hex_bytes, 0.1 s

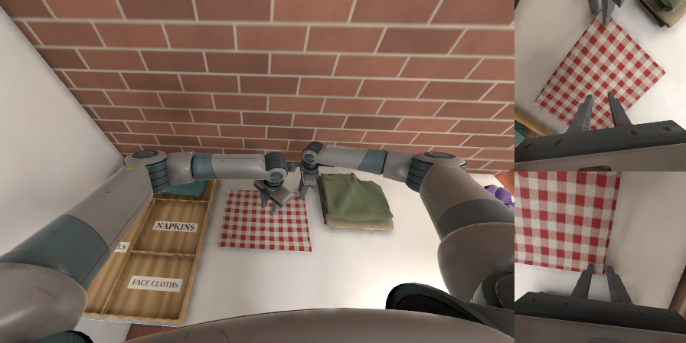R 212 760 484, -1 100 -6, 6 6 100, 33. L 47 673 355, -2 100 0, 72 1 -69, 36. Base. Head -7 51. Camera 1577, 0 78 63, 100 0 0

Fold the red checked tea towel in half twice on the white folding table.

800800800800800800BD47F78E38137F5802733B73800800800800800
